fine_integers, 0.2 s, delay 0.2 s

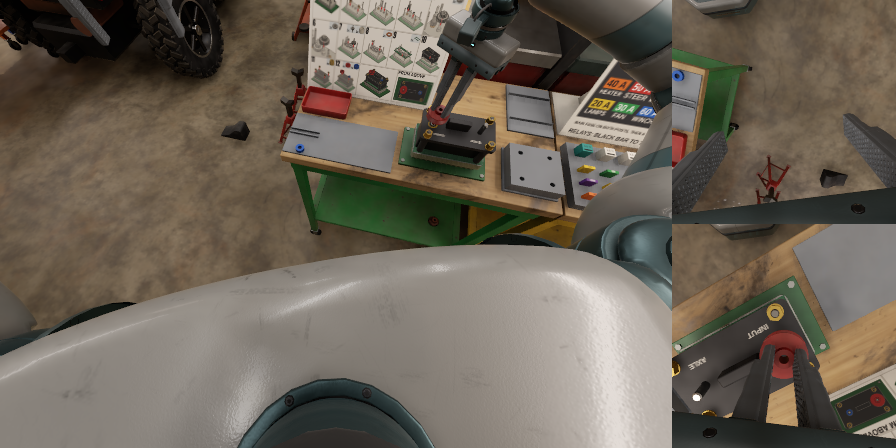R 521 -347 146, 1 1 -100, 87 49 1, 21. L 657 267 294, 0 0 -100, 0 100 0, 128. Head -10 69. Camera 111 -10 558, 35 -6 -93, -17 -98 0
52066,-34677,14624,15890,27089,134,2083,65708,26723,29418,9,-31395,-24,12800,-1756,12012

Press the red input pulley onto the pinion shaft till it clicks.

52054,-34620,14337,15888,27090,133,36,65700,26725,29421,9,-31405,-16,12800,-1762,12007
